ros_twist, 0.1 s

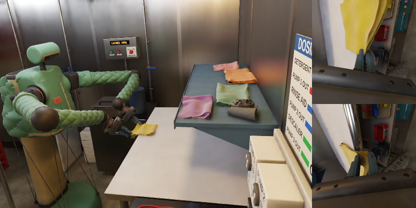R 669 -61 911, 77 19 -61, -60 -15 -79, 20. L 694 87 916, 76 -16 -63, -62 13 -78, 4. Base. Camera 1328 -1417 1646, -30 89 -34, 95 29 -8

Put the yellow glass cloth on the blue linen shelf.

right_twist: {linear: {x: -0.025, y: -0.013, z: 0.001}, angular: {x: 0.00, y: 0.00, z: 0.00}}
right_gripper: {position: 0.020}
left_twist: {linear: {x: 0.003, y: -0.005, z: 0.007}, angular: {x: 0.00, y: 0.00, z: 0.00}}
left_gripper: {position: 0.003}
cmd_vel: {linear: {x: 0.000, y: 0.000}, angular: {z: 0.00}}
